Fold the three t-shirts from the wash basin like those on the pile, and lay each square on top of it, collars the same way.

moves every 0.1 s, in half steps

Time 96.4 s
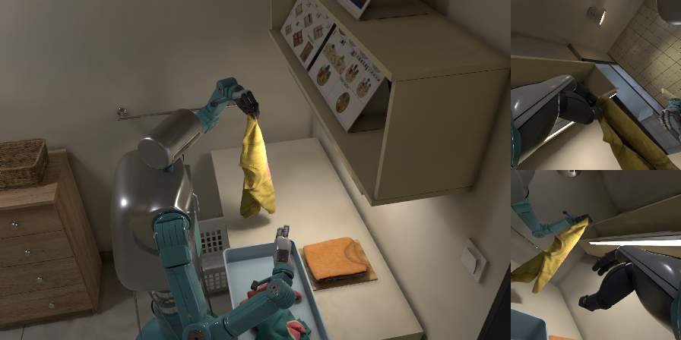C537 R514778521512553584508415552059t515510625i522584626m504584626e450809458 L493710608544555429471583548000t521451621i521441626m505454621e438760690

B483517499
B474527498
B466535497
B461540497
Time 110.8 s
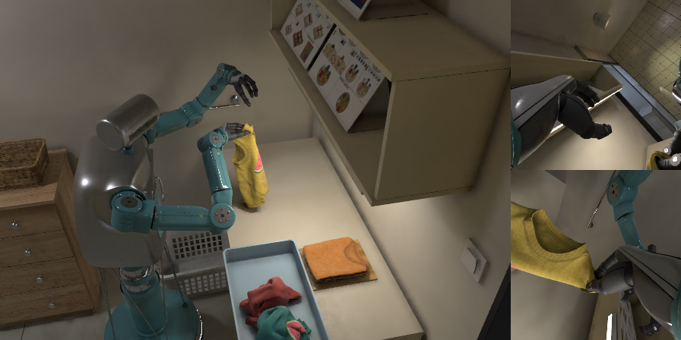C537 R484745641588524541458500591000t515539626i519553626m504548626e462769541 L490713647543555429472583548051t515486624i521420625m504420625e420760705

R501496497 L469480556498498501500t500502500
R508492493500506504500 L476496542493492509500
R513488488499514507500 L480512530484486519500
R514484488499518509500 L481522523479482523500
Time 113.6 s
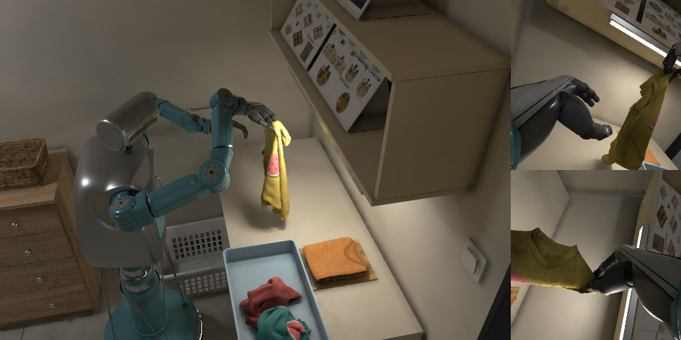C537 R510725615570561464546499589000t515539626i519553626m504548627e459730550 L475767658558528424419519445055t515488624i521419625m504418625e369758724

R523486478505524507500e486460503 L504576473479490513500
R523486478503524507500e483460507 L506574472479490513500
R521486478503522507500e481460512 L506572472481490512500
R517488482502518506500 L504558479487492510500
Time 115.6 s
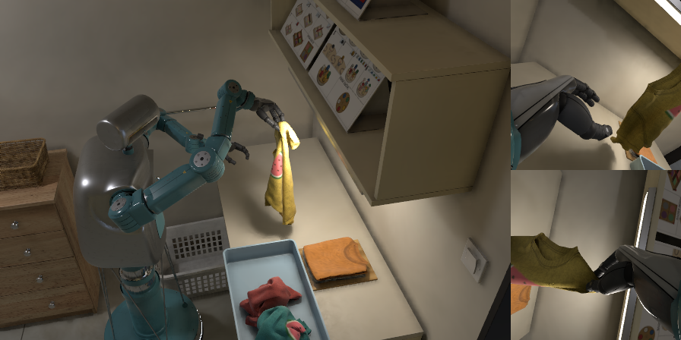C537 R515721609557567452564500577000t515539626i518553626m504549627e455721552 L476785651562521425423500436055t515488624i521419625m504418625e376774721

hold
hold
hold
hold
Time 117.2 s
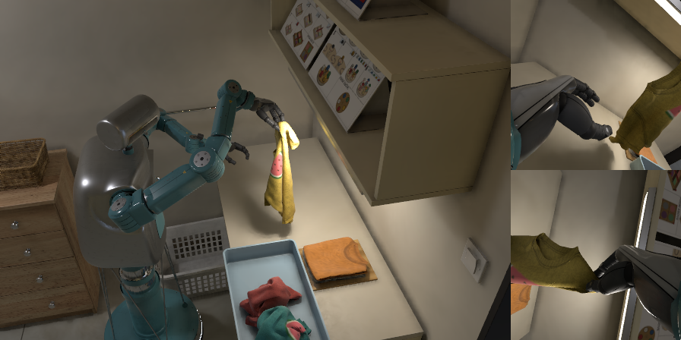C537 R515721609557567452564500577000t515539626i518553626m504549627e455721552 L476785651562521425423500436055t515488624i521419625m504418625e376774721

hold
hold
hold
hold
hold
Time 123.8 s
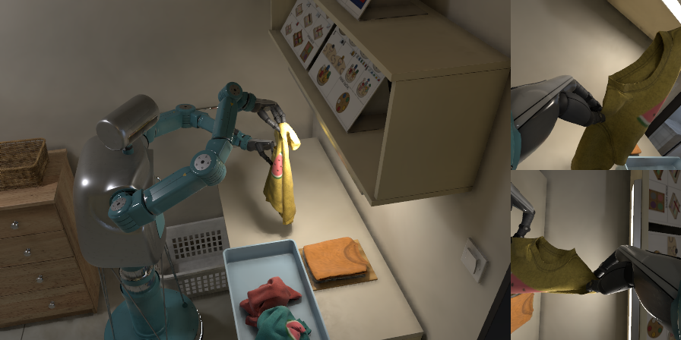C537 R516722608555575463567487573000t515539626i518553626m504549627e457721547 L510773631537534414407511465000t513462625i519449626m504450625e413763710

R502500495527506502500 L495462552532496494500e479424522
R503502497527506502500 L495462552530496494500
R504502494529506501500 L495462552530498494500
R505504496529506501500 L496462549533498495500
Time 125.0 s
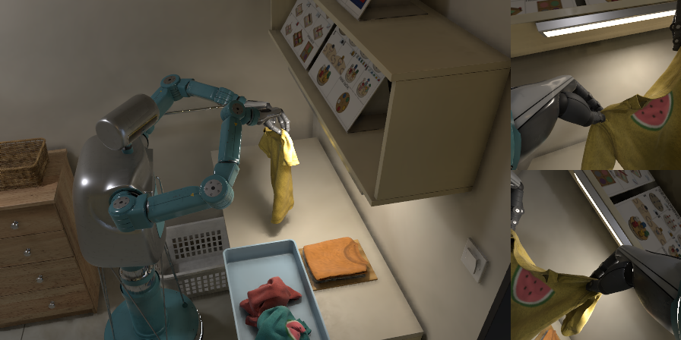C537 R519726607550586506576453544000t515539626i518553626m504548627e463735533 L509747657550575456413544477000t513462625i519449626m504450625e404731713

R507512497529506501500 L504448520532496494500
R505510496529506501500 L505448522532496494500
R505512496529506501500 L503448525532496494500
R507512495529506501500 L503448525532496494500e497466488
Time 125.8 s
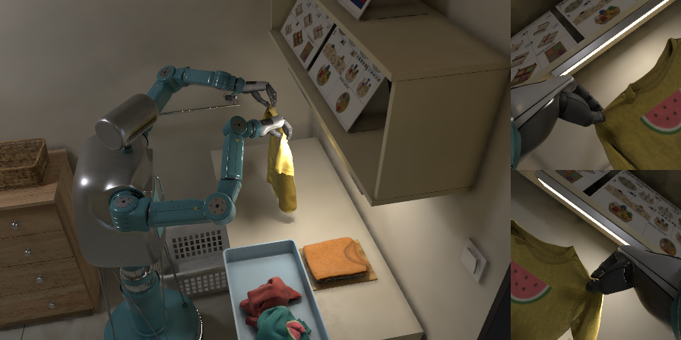C537 R521729606550581530580443521000t515539626i518553626m504548627e465746527 L511730666557581488418557492000t513462625i519449626m504450625e403720709

hold
hold
L500498500
hold
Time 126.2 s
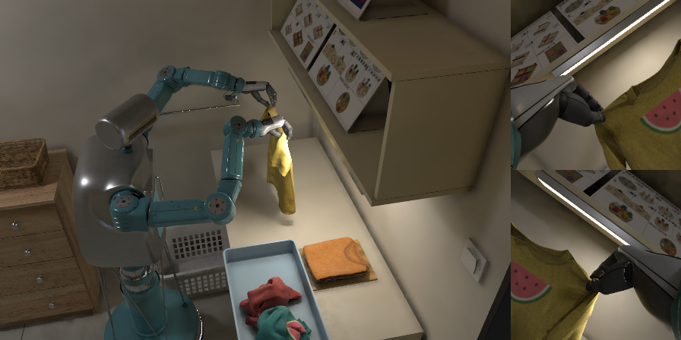C537 R521729606550581530580443521000t515539626i518553626m504548627e465746527 L511730666558581488418557492000t513462625i519449626m504450625e403720709

hold
hold
hold
hold
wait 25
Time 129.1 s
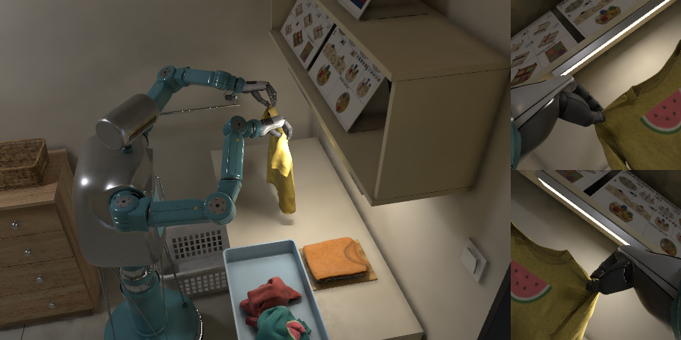C537 R521729606550581530580443521000t515539626i518553626m504548627e465746527 L511730666558581488418557492000t513462625i519449626m504450625e403720709

R521510504502502495500 L521510504500498496500
R542520507504502490500 L544522508500498489500
R556526510506502487500 L556528510501498487500
R556526510506502487500 L554526511500498485500
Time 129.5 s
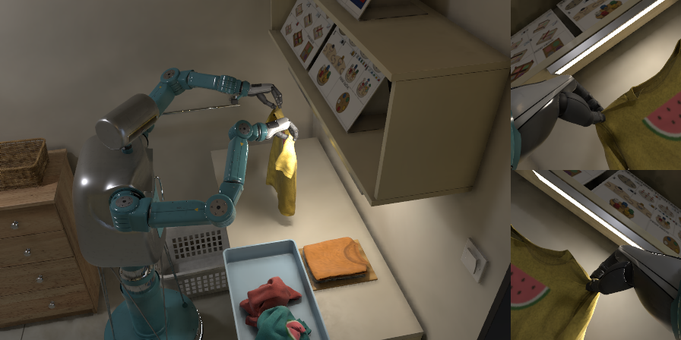C537 R528733608555577531576438519000t515539626i518553626m504548627e465749528 L518733667562578489422562491000t513462625i519449626m504450625e407723708

R553524509505502485500 L552524511500498485500e530524490
R553524509505502485500 L554526511500498485500
R556522510505502485500 L556526510500498485500
R556522510506502487500 L555524508500498485500
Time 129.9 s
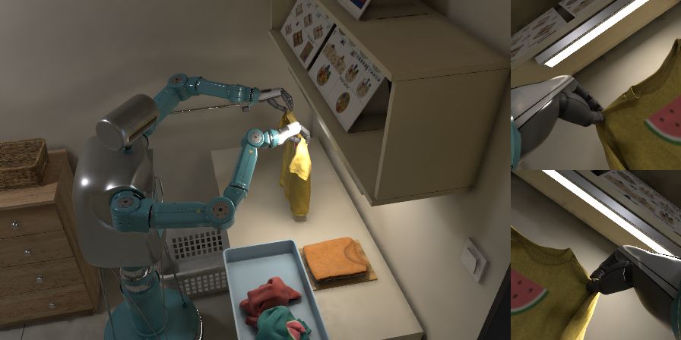C537 R540737610563571533570430515000t515539626i518553626m504548626e465754531 L530738669570571490429569490000t513462625i519449626m504450625e414729706

R553522509507502486500 L553520509500498485500
R553522509506502487500 L553516509500498485500
R553520509504502488500 L551516510499498487500
R552514511503502490500 L549516510499498492500
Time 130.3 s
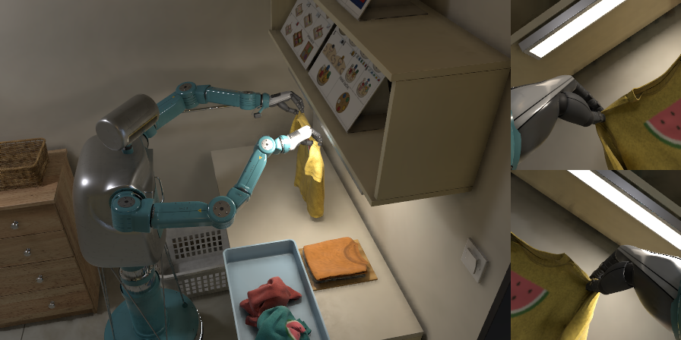C537 R552742612569564535564424512000t515539626i518553626m504548626e465758536 L541742671577564491436576490000t513462625i519449626m504450625e422737702

R549512510503502492500 L549514510500498494500e533520469
R548510507 L549512508501500493500
R548510507502500495500 L551512508501500493500
R546508507501500493500e491474547 L549510508500498494500
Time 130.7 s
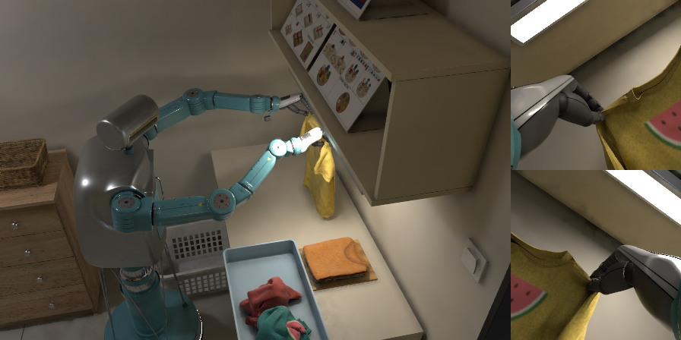C537 R562744614572560535561421510000t515539626i518553626m504548626e464756545 L552744673579560491439579490000t513462625i519449626m504450625e429741695

R540512508501502493500 L544512508499498492500
R533514506502502495500 L535516507
R517526504 L517526504
R500530500501500502500 L500528500501500502500
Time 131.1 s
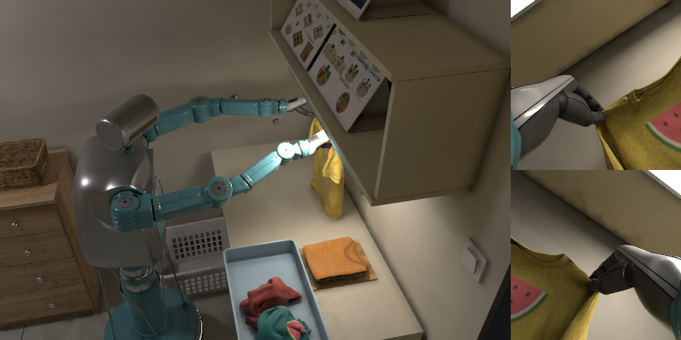C537 R569747615574557535558419509000t515539626i518553626m504548626e461752554 L559748674581558492442581489000t513462625i519449626m504450625e435746687

R489534494500500504500 L486532497
R481534495498500505500 L479532496500500504500
R476540494e508536456 L473538496500500504500
R470542495497498503500 L470538495500500504500
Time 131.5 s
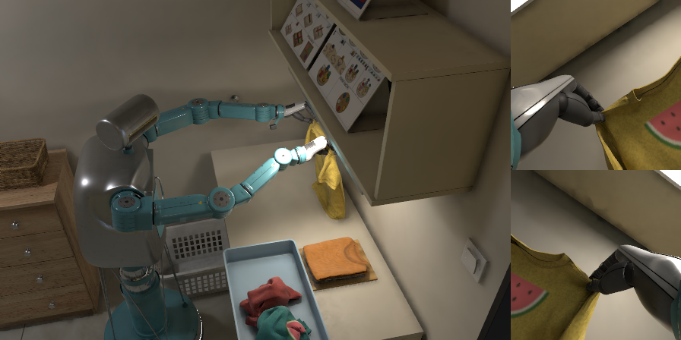C537 R565755614572560535560421510000t515539626i518553626m504548626e463759547 L555755674580560492440579489000t513462625i519449626m504450625e432750692

R465546493498498505500 L463544493500502504500e473516535
R460548492 L456548492500502506500
R454550493500500504500 L451554492
R452552493498498505500 L449554492500500504500
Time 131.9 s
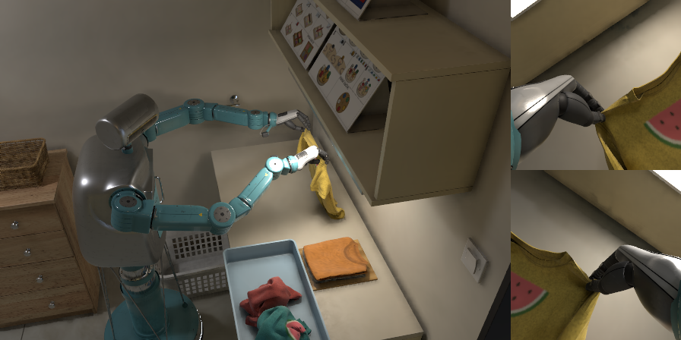C537 R557765613570562535563423511000t515539626i518553626m504548626e463769538 L546765672578562491437577489000t513462625i519449626m504450625e426755700

R449552490498498505500 L449552492500500504500
R444552490498500505500 L449548492500502506500
R446552489498500505500 L448550493500502506500
R449552492498498505500 L448552493
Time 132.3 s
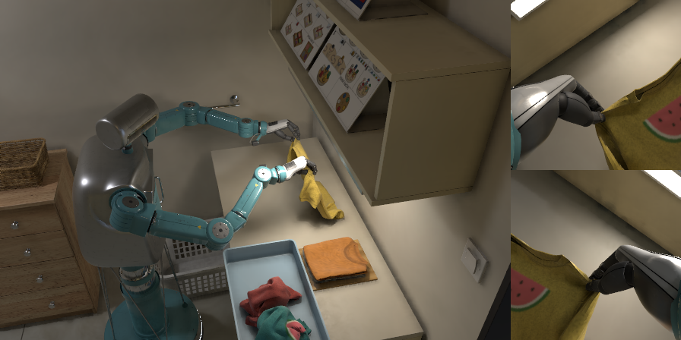C537 R546776611568565534565425513000t515539626i518553626m504548626e460779530 L535776670575565491434575490000t513462625i519449626m504450625e418761706

R451552492498498505500 L449554492500500504500
R449552490498500505500e484534470 L449554490500502506500e470516521
R448552489498500505500 L449550490500502506500
R447552491500500504500 L449552490
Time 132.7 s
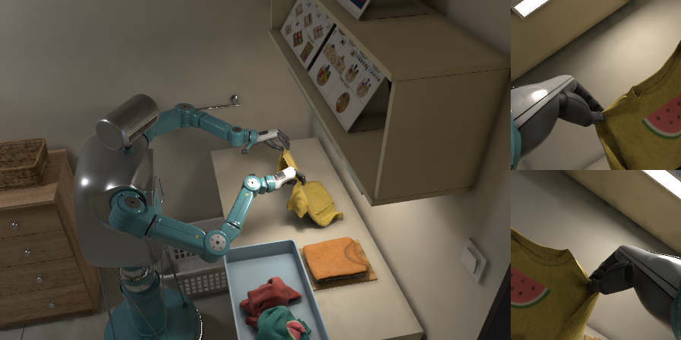C537 R536785609566567534567427514000t515539626i518553626m504548626e456787524 L526786669573567490432573490000t513462625i519449626m504450625e411765710

R449554492500500504500 L451550492500500504500
R449554492498498505500 L449552492500500506500
R451552492498498505500e478528479 L451550490
R449548492 L450552488500502504500
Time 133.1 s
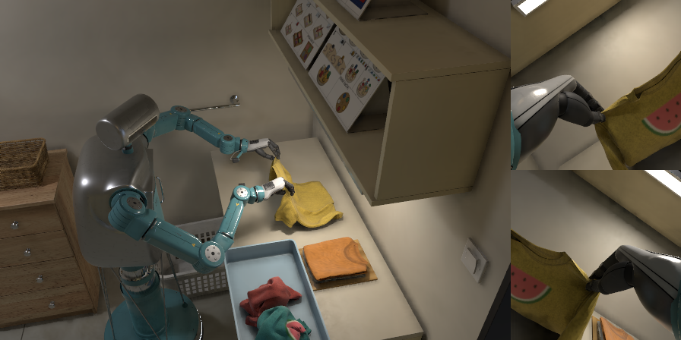C537 R525797607563570534570430515000t515539626i518553626m504548626e451794519 L515796667571570490430570490000t513462625i519449626m504450625e405770713

R449548492499500503500 L451552490500502504500e474512510
R448548493497500503500 L449552490500500504500
R449550490498500505500 L449550490500500504500
R449550490e473524481 L448550489
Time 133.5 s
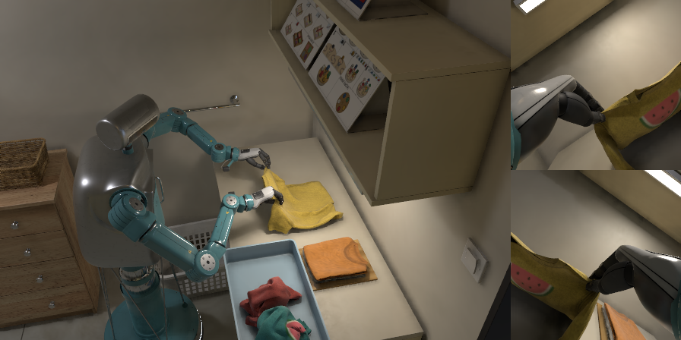C537 R513808605561572533572432516000t515539626i518553626m504548626e445801516 L503808664569572490427568490000t513462625i519449626m504450625e399774715

R449550490499500503500 L448550489500500504500
R449550490499500503500 L449552490
R449554490498500505500 L449552492501502504500
R451554490 L448550493500502504500
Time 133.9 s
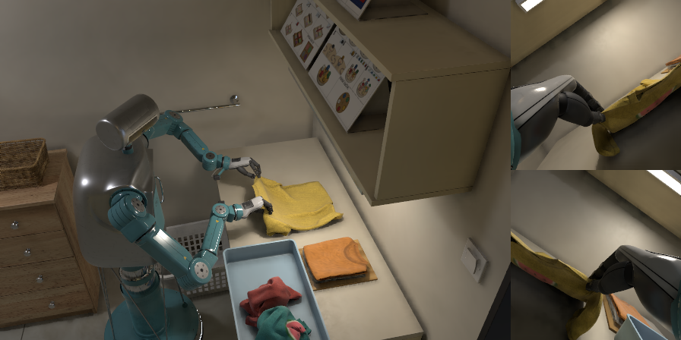C537 R504817604560573533573433516000t515539626i518553626m504548626e438806512 L493818663567573490426567490000t513462625i519449626m504450625e394778716

R451550492499500503500e470520484 L448548493
R449548492499498503500 L449548490499500503500
R451544492499498503500 L451548490501500504500e483510500
R453542491499500503500 L451544492
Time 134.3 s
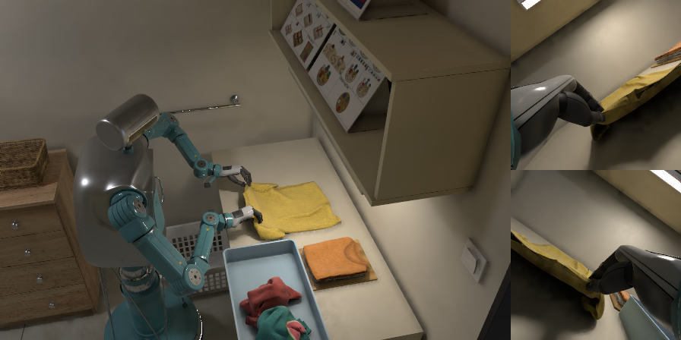C537 R492829602558575533574435518000t515539626i518553626m504548626e432810509 L481829661565575489424564491000t513462625i519449626m504450625e389781716

R460532492499500503500 L458534493499500503500
R465524495499500503500 L465524493
R470516495 L470514495
R472512494 L472510494
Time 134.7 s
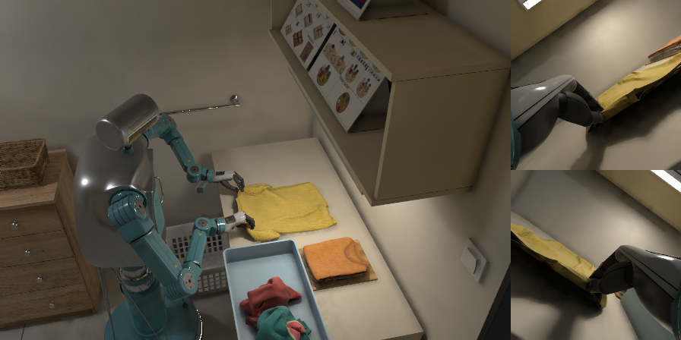C537 R484834600557576532575436518000t515539626i518553626m504548626e427813507 L473835659564576489423564491000t513462625i519449626m504450625e385782716

R474508495 L472508494
R474508495e491504493 L474508495
L484506498
R495502498
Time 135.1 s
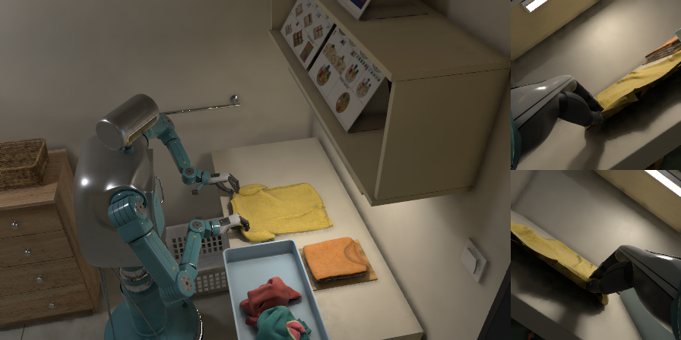C537 R479836599557576532575436518000t515539626i518553626m504548626e424814506 L468836658564576489423564491000t513462625i519449626m504450625e383783716

hold
hold
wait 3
R515472505491492499500 L515472500510508503500
R531444507485486500500 L531444503517516504500
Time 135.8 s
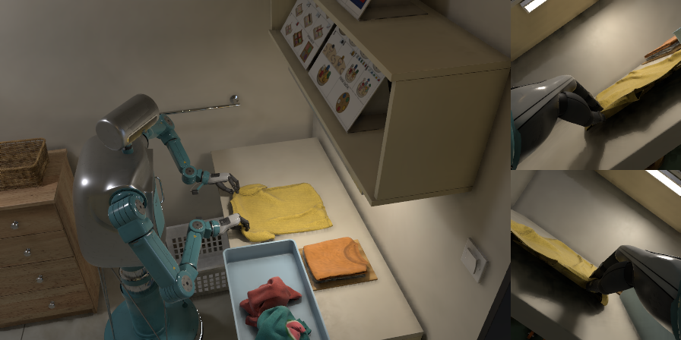C537 R480834599556577531575437521000t515539626i518553626m504548626e426813506 L469834658564577490423563494000t513462625i519449626m504450625e383782717

R537430507482482499500e562454492 L539430506517518506500
R535430507480482499500 L539432506518518508500
R537428507480482499500 L541432505518520508500e516448513
R537428507481480501500 L542432507517520506500
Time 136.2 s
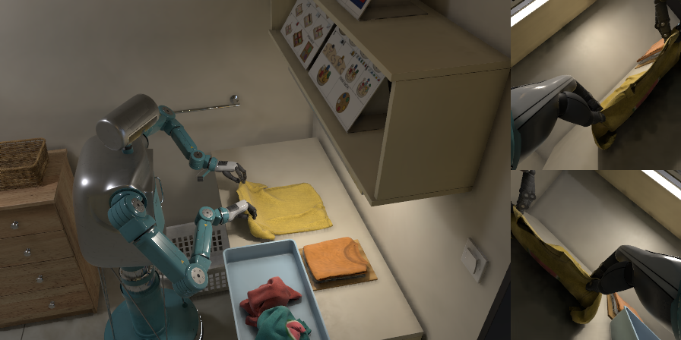C537 R488820601553580527570440538000t515539626i518553626m504548626e438803505 L477820659558581492420559513000t513462625i519449626m504450625e386772720

R535430507481480501500 L542428507517518506500
R533430508480482499500 L540426508519518505500
R536430509480482499500 L539426506520518507500
R541430510480482499500e550424506 L538428504518518508500
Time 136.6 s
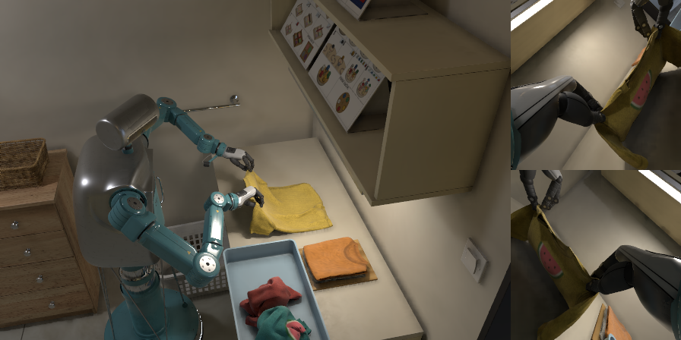C537 R495805602550584523564447556000t515539626i518553626m504548627e449790505 L486805661554584496421553531000t513462625i519449626m504450625e390762721

R540426508483482500500 L536426505515520505500
R540422508485480500500 L536422505514520503500e524436495
R540418508487480499500 L536418505514520503500
R542418507488480498500 L537416507514520503500
